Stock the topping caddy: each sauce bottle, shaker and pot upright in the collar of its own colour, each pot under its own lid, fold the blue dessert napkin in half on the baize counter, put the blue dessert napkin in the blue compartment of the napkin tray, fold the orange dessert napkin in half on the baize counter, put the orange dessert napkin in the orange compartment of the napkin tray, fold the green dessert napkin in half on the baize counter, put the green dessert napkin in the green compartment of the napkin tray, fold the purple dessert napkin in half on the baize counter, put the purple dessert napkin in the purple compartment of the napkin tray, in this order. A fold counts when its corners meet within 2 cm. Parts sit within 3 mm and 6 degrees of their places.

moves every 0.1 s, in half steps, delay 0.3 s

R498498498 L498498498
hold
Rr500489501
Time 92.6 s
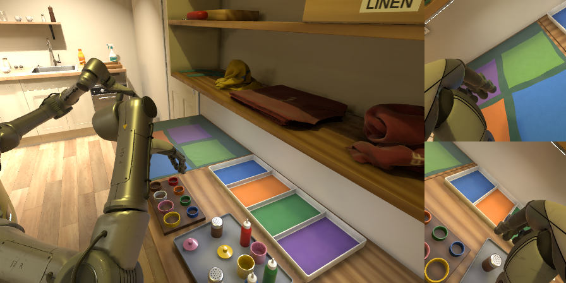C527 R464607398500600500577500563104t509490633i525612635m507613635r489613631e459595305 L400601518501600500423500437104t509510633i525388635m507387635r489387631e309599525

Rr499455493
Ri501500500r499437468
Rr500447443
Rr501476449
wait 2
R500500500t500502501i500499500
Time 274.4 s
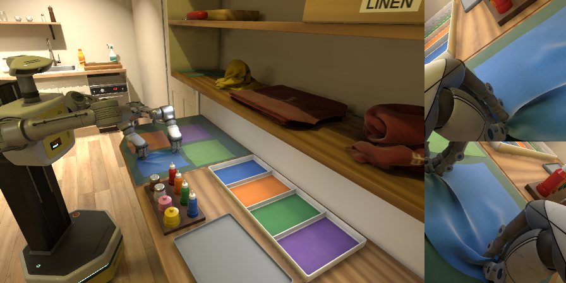C527 R406673529501600499583499445000t518544632i525557635m505554633r490545562e397585468 L447673550500600498445501584000t517459632i525443635m506443634r489454561e370640629

R500478494t502519492m500492496r500501499 L500476494t502480492i498512496
R501476492t502519492i497487495r500501499 L500474494t502480492
R501474492t502520492 L501474492t502480492m500509496
R501476492t502520492 L501476492t501482493i497512495
R499482492t502520492m501492496 L502482494t501485493m500508496
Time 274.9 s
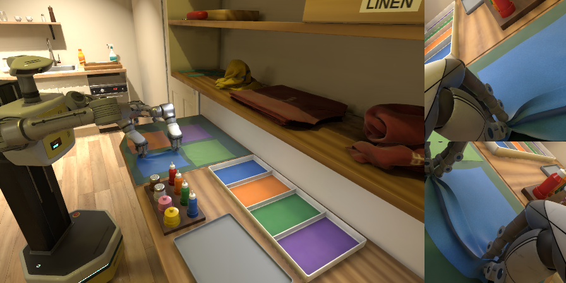C527 R406668528501600500583499445000t518544632i526556635m505553633r489546561e396582466 L447668549500600498445501584000t518455632i525444635m506446633r489454560e372638629

Rt502520492 L500490496t501484493i497512495m499508496
Rt502520491i496487494 Lt501485494
Rt502521491i496486494m499491495 Lt501485494
Rt502521491 Lt501484494m499507497
Rt502521491 Lt501485494i495513495
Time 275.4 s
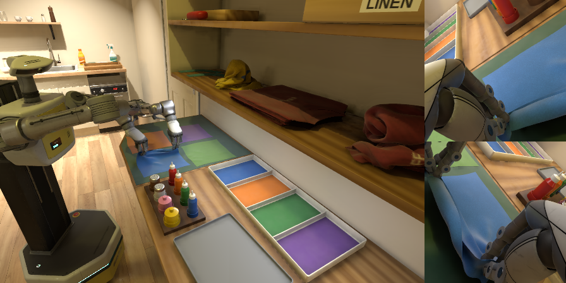C527 R407664527501600500583499445000t518544633i526556636m507553634r489546560e396579464 L448665548500600498445501584000t518452631i527445635m506449633r489454560e373636628

Rt502521491 Lt501485493i495514495m500503499
Rt502521491i495487495 Lt501485493i495515494
Rt502521491 Lt501484493i495514494
Rt502521491 Lt501484493i495513494
Rt502521491m500490495 Lt501484493
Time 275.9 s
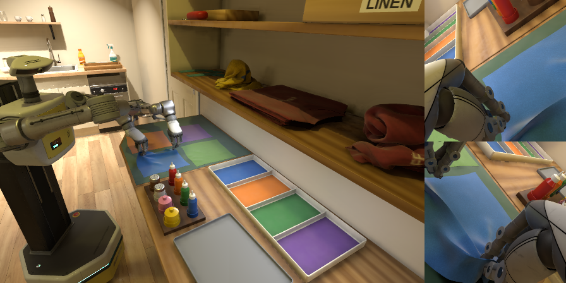C527 R407664527501600500583499445000t518544633i527555636m506553634r489546560e396579464 L448665548500600498445501584000t519450631i527445636m506454630r489454560e373636628

Rt502521491 Lt501484493
Rt502522491i495487494 Lt501484492
Rt502522491i495486494 Lt501484492
Rt502522491 Lt501484492
Rt502523491 Lt501485492
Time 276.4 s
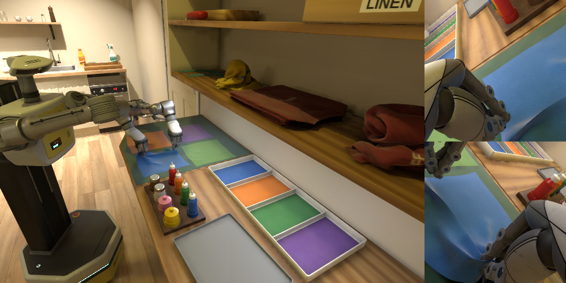C527 R407664527501600500583499445000t517544633i525555636m509553634r489546560e396579464 L448665548500600498445501584000t519449631i527444636m506454631r489454560e373636628

Rt502523491i497485494 Lt501485493
Rt502523491 Lt501485493
Rt502523490m497489494 Lt501484493
Rt502523490 Lt501484492
Rt503524490i494486494m496488494 Lt501484492
Rt503524490 Lt501484492
Rt503524490i495485494 Lt501485493
Rt503524490 Lt501485493
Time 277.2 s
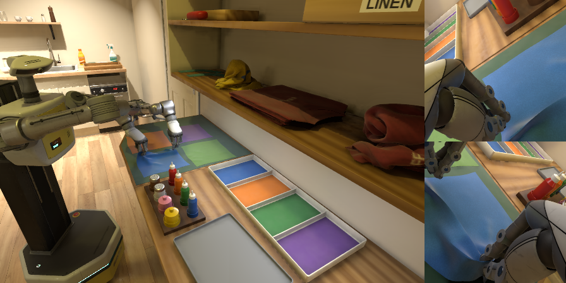C527 R407664527501600500583499445000t517544634i526554636m509554635r489546560e396579464 L448665548500600498445501584000t519449631i527444636m506454631r489454560e373636628

Rt503525489 Lt501485493
Rt503525490 Lt501485492
Rt503525489 Lt501484492
Rt503525489 Lt501485492
Rt502519492i496492497m498494496r500500501 Lt501485493
Rt498498498i501510501m500512500r500498505 Lt501485493
Rt496476501i501530502m500531502r500499506 Lt501485493
Rt495469501i501534501m500530501r501497508 Lt501484493
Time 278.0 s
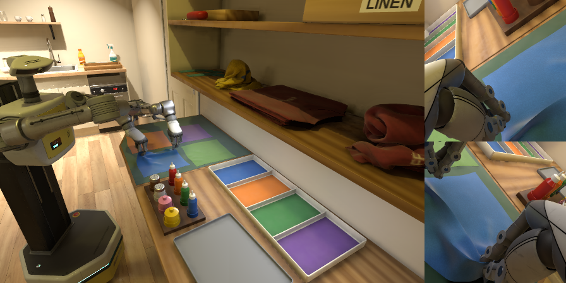C527 R407664527501600500583499445000t517543634i527553635m508553635r489546560e396579464 L448665548500600498445501584000t519449631i527444636m506454631r489454560e373636628

Rt495472501i499526499m498521500r500499507 Lt501484493
Rt498487499i498512498m498511499 Lt501484493
Rr500500502 Lt501484492
Lt501484492
Lt501485492
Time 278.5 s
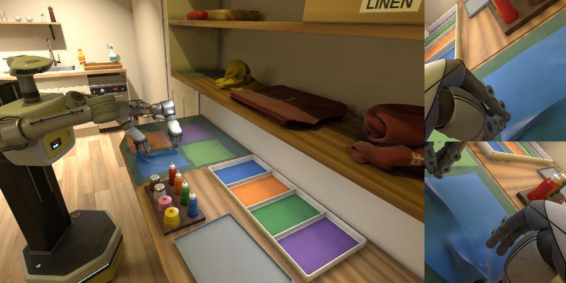C527 R407664527501600500583499445056t512514634i527587636m507585636r489543570e396579464 L448665548500600498445501584000t519449632i527444636m506454631r489454560e373636628

Lt501485492
Lt501485493
Lt501485493
Lt501485493
Lt501484493
R498496498 Lt501484493
R498492498 Lt501485493
R498488498 Lt501485492
R498484498 Lt501485492
R498478498 Lt501485492
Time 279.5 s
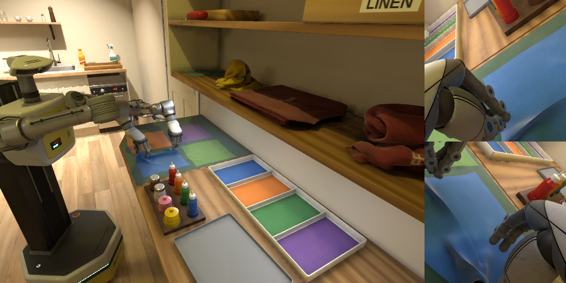C527 R407664527501600500583499445062t512512634i526590636m506589635r489543571e396579464 L448665548500600498445501584000t519449632i527444636m506454631r489454560e373636628

R498472498 Lt501485493
R496470498 Lt501485493
R496470500 Lt501485493
R498474500 Lt501485493
R500478498 Lt501484493
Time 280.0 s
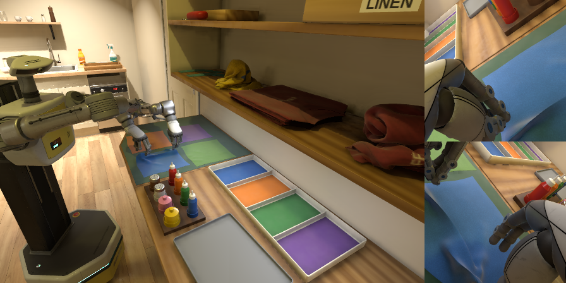C527 R407659527501600500583499445062t512512634i526590636m506589635r489543571e395575463 L448665548500600498445501584000t519449631i527444636m506454631r489454560e373636628

R498486496 Lt501484493
Lt501485493
Lt501485492
Lt501485492
Lt501485493
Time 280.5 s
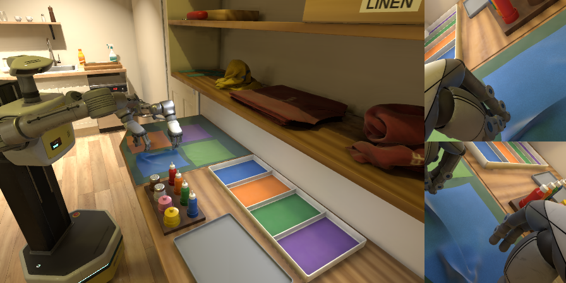C527 R407654527501600500583499445062t512512634i526590636m506589635r489543571e394573462 L448665548500600498445501584000t519449631i527444636m506454631r489454560e373636628

Lt500487495i496510496m500503498
Lt497503501i498494501m499507489r500500501
Lt494529506i496467504m499509473r500501504
Lt491554504i494455501m499505458r500503507
Lt491553501i492457498m501496464r500502508
Lt495532497i494475495m502493480r500501507
Lt498516496i495488496
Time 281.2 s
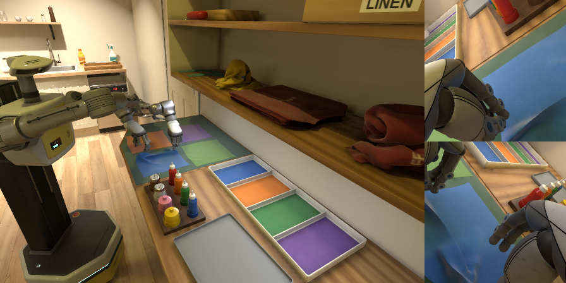C527 R407654527501600500583499445062t512512634i526590636m506589635r489543571e394573462 L448665548500600498445501584004t516463636i525424640m505462612r489455563e373636628

Lm501497497
Lm500498497
Ri499501500m500499499 Lt500501500m500498497
Rt499494501i497507501m499485493
Rt498486501i494515501m499465475
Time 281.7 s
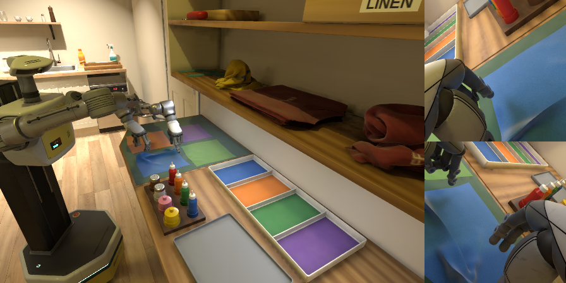C527 R407654527501600500583499445062t512512634i526590636m506589635r489543571e394573462 L448665548500600498445501584070t509510633i517393636m507454582r489456571e373636628

Rt497482500i494518499m500462456
Rt498485498i494514497m501476455
Ri496507498m501492472
hold
Rt500499500m500500497
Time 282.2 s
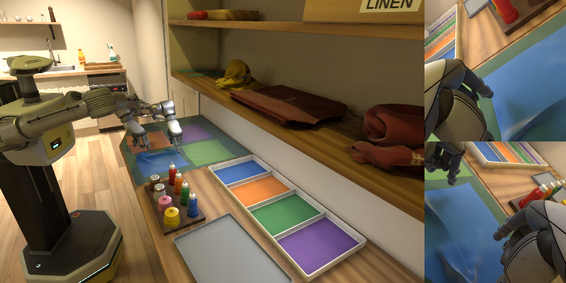C527 R407654527501600500583499445067t509495634i520607636m506550600r489543571e394573462 L448665548500600498445501584071t509510633i517393636m507453580r489456571e373636628

Rt500501500 Lt500498500i500497499
R500500494500502500500t501506501i500496501 L502498494t501495501i500501500
R503504484500508500500t502510501i500493501 L505498488500502500500t501492501i499504500
R508508471500514500500t502511501i500491501 L511498477t502490500i500506499
R510512463500520500500t502510500i500490500 L516496469500504500500t502489500i500504499
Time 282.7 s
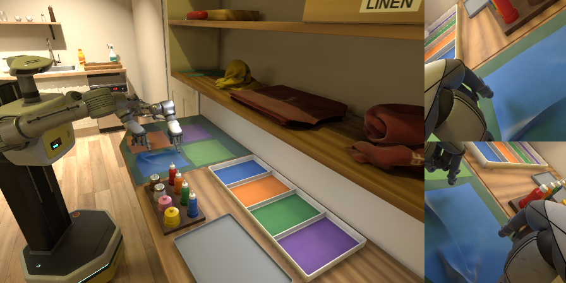C527 R407654527501600499583499445072t509491633i516612634m506547581r489543571e394573462 L448665548500600498445501584069t509508633i517393636m507453580r489456571e374636628

R511514457500524500500t502510500i500490500 L518496465t501491500i500503498
R513516453500526500500t501503500i500490500 L520496461500504498500t501496500i500504499
R513518451500528500500t501503500i500496500e505510478 L520498461502504498500t501496500
R513518451500528500500t500500499e501496484 L521498459502506498500t501497500i500505500
R515516453500528500500t500506500i500496500m500500498r500500499e499496484 L520498461500506500500t500498500i500503500
